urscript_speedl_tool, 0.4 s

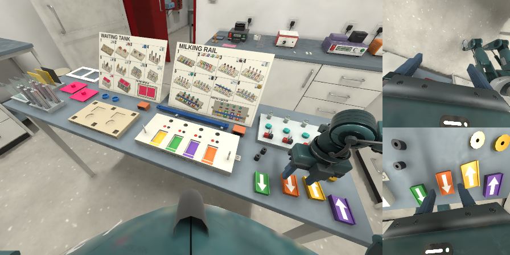R 315 418 204, 0 100 0, 96 0 -29, 54. L -471 268 107, 0 100 0, 98 0 -20, 110. Base. Head 0 45. Camera 474, 0 71 70, 100 0 0

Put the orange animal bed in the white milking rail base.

speedl(in_tool([0.001, 0.001, 0.036, 0.00, 0.00, 0.02]), a=5) # right
rq_move(131) # right
speedl(in_tool([-0.003, -0.001, 0.001, 0.00, -0.01, -0.02]), a=5) # left
rq_move(0) # left
set_base([0.000, 0.000, 0.000])
set_head([0.00, 0.00])
